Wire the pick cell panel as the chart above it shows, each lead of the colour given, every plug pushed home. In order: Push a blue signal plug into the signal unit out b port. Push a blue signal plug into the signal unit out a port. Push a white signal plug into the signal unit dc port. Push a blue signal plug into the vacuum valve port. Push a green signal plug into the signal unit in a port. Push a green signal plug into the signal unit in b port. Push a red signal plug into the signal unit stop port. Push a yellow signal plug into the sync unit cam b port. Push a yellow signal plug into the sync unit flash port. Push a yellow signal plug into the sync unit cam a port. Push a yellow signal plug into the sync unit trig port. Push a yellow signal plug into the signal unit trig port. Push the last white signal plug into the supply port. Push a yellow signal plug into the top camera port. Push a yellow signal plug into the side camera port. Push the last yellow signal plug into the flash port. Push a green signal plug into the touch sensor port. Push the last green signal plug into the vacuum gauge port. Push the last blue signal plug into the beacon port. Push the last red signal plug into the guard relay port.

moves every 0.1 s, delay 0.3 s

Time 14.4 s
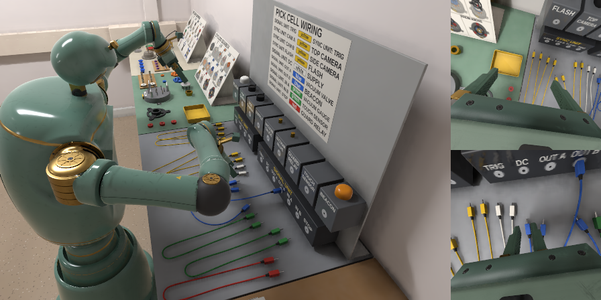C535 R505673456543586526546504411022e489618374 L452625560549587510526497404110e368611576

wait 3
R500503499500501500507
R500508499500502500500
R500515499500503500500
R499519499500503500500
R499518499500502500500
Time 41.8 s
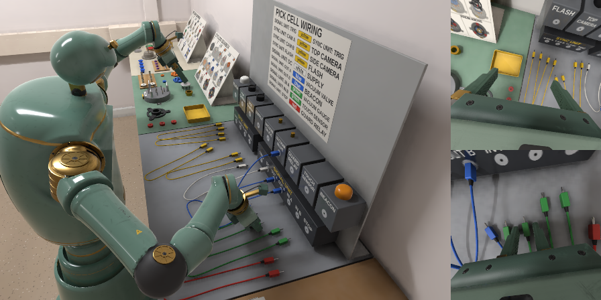C535 R523683407543586526546504411017e469623330 L452625560549587510526496404110e368611576

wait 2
R495498498
R489495496
R485487493
R487480495500501500500
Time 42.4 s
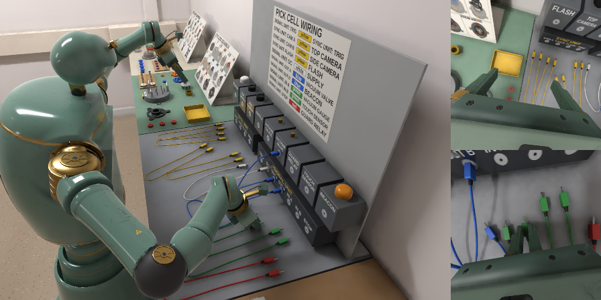C535 R523683407543586526546504411012e469623330 L452625560549587510526496404110e368611576

R506482508500503500500
R527488522500506500500
R538494529500507500500e531498536
R537496528500507500500
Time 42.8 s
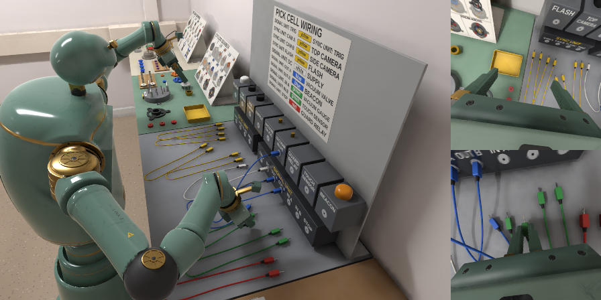C535 R518677405544586526545504411012e466621327 L452625560549587510526497404110e368611576

R532496523500506500500
R525497517500504499500
R519498511500502499500
R514499506
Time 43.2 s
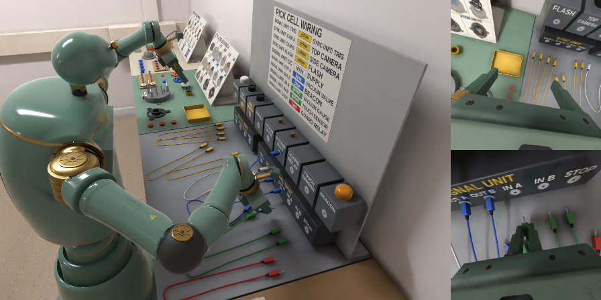C535 R534675417545587521535504406012e479621343 L452625560549587510526497404110e368611576

R507499502
hold
hold
hold
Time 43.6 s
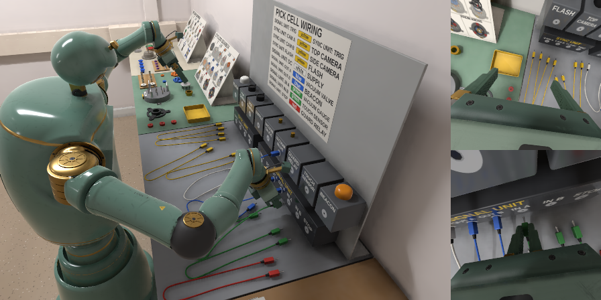C535 R540675420546587520533504406012e482621348 L452625560549587510526497404110e368611576

R500500500
R502500500
R505499501
R507499502
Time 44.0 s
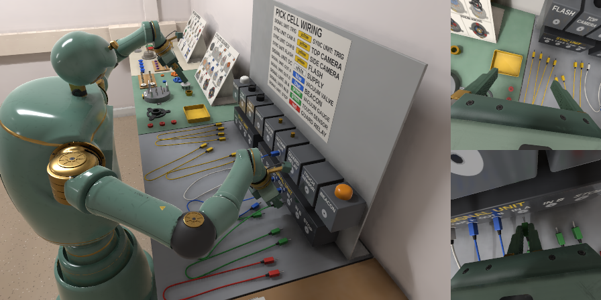C535 R540675420546586520534504406012e482621348 L452625560549587510526496404110e368611576

R508499502
R509499502
R511499503
R512499504
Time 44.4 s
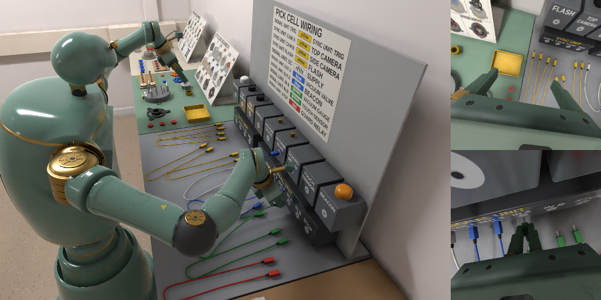C535 R543675421546586520534504406012e482621350 L452625560549587510526497404110e368611576

R510499503
R506499501
R501499499
R499499499
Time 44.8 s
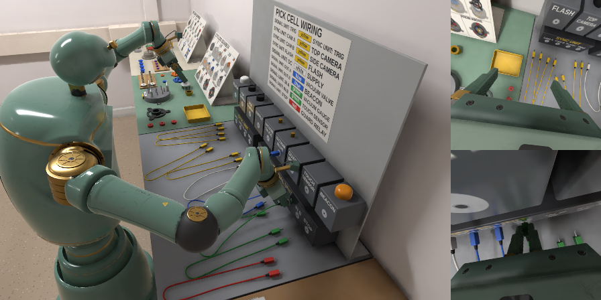C535 R546674422545587520533504406012e483621352 L452625560549587510526497404110e368611576

R498499499
hold
hold
hold
